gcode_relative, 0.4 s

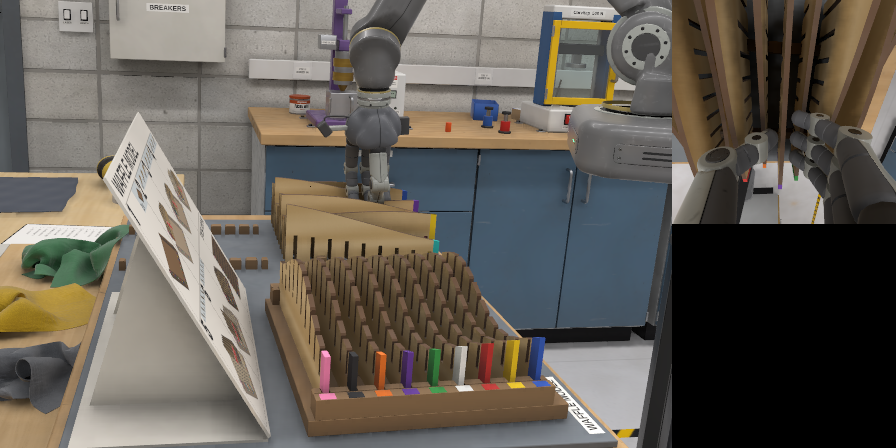R 499 -48 87, -3 -9 -100, 38 -92 7, 15, tips 0 -20 176, 30 19 178, 0 18 178, -30 19 178. Base. Camera 275 1353 428, 19 -94 -27, -98 -21 5

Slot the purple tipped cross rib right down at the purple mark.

G91 G1 X0.0 Y0.0 Z0.0 A0.0 B0.0 C0.0 S0.6
M100 (thumb) 0.0 9.1 0.3
M100 (index) 0.0 -7.5 -0.2
M100 (middle) 0.0 -9.0 0.2
M100 (ring) 0.0 -7.4 0.2
